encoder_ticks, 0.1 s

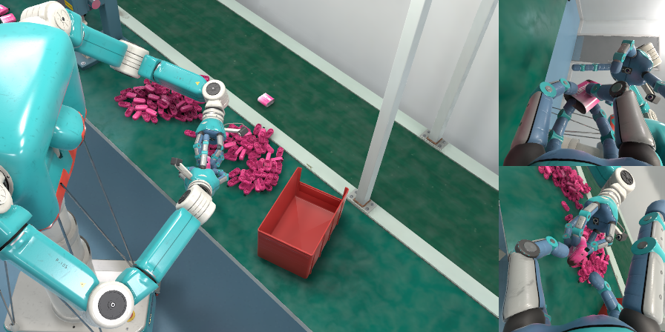R joints 46 29 -51 95 89 -44 49, 442 46 158, 3 88 -47, 100 -4 0, 39, tips 0 -30 114, 92 0 112, 0 22 110, -95 0 109. L joints 28 33 -30 85 -66 65 -35, 444 95 123, -5 -96 -26, 71 -22 67, 21, tips 0 16 121, 17 0 122, 0 -18 123, -18 0 122. Torso joints 450. Camera 539 -938 1376, 1 64 -77, 100 2 3
2572,2380,1463,3124,3066,1543,2602,39,0,-30,114,92,0,112,0,22,110,-95,0,109,2362,2424,1706,3010,1293,2787,1652,21,0,16,121,17,0,122,0,-18,123,-18,0,122,450

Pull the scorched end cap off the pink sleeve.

2574,2373,1460,3117,3064,1545,2600,31,0,-23,111,96,0,108,0,23,110,-96,0,109,2362,2424,1707,3010,1293,2787,1652,6,0,-10,103,-18,-3,94,0,19,92,19,0,92,450
